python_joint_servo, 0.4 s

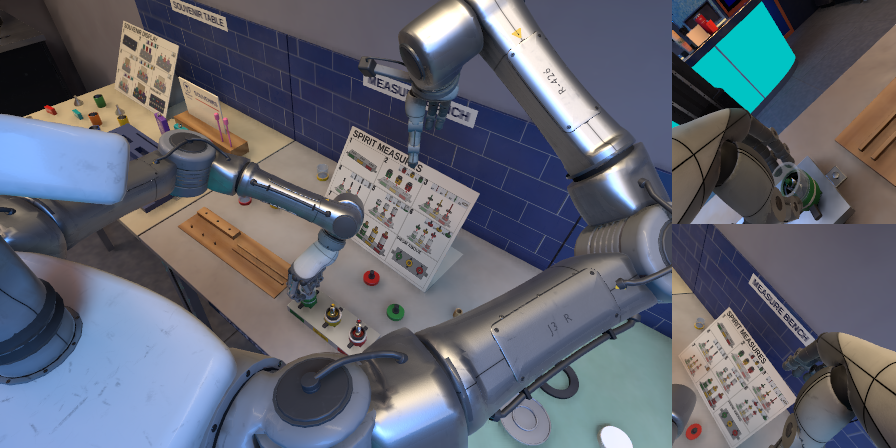R joints 77 63 -36 105 -109 99 -129, 600 -207 500, 0 0 -100, 100 0 0, 104, tips 9 -10 133, 25 112 135, 7 113 135, -11 113 131. L joints 78 14 -90 80 109 -95 -131, 504 -20 82, -1 -1 -100, 87 -50 0, 32, tips 14 -25 134, 26 -74 136, 5 -74 135, -11 -46 60. Torso joints 869. Base. Camera -2 -281 892, 65 24 -72, 36 -93 1
right.servo_j([1.340, 1.105, -0.628, 1.835, -1.909, 1.734, -2.257])
right.gripper.move(0.104)
right.move_thumb(0.009, -0.010, 0.133)
right.move_index(0.025, 0.112, 0.135)
right.move_middle(0.007, 0.113, 0.135)
right.move_ring(-0.011, 0.113, 0.131)
left.servo_j([1.354, 0.237, -1.569, 1.392, 1.897, -1.650, -2.282])
left.gripper.move(0.032)
left.move_thumb(0.014, -0.025, 0.134)
left.move_index(0.026, -0.074, 0.136)
left.move_middle(0.005, -0.074, 0.135)
left.move_ring(-0.011, -0.046, 0.060)
torso.move(0.869)
base.move(0.000, 0.000, 0.000)

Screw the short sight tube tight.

right.servo_j([1.343, 1.101, -0.630, 1.831, -1.911, 1.734, -2.257])
left.servo_j([1.380, 0.201, -1.616, 1.408, 1.838, -1.697, -2.427])
left.gripper.move(0.017)
left.move_thumb(0.014, -0.049, 0.127)
left.move_index(0.024, -0.059, 0.132)
left.move_middle(0.006, -0.064, 0.131)
left.move_ring(-0.011, -0.045, 0.061)
base.move(0.000, 0.000, -0.001)
